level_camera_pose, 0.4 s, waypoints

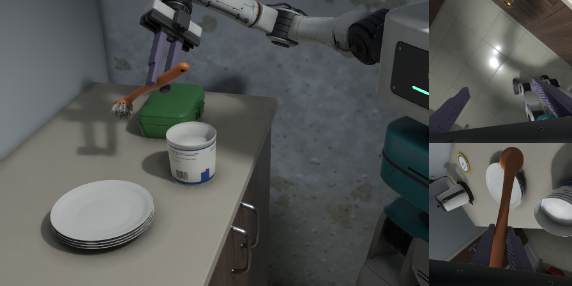R -127 436 1028, -18 59 -79, 73 62 30, 24. L 279 368 380, 0 100 0, -49 0 87, 128. Camera 669, -1 49 87, 100 3 0
R468609507482559421573562530024 L570592345500600500451500587128

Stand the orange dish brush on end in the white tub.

R490604507472526407580560493015
